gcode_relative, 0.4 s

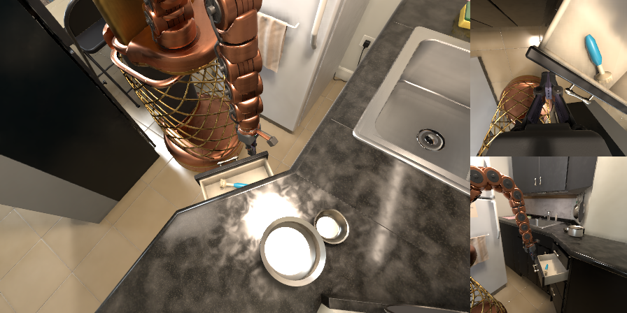R 514 -176 707, 19 -13 -97, -1 -99 13, 0. Camera 707 -469 1466, -28 29 -91, 81 58 -6

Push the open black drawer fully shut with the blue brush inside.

G91 G1 X63.9 Y-44.4 Z-0.9 A-8.0 B-10.9 C0.8 S0.1
